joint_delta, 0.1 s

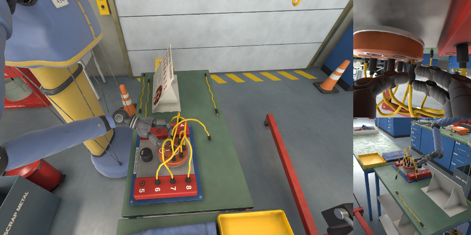R joints 43 59 -108 119 69 -44 -47, 675 -329 127, 94 -3 -35, 3 100 -1, 7, tips 0 -17 160, 15 14 162, -15 11 160. Torso joints 940. Base. Camera 793 -788 808, -13 65 -75, 98 18 -1

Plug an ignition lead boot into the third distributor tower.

R499498500495497501505493t500521486i500481489m500486492 B500500500
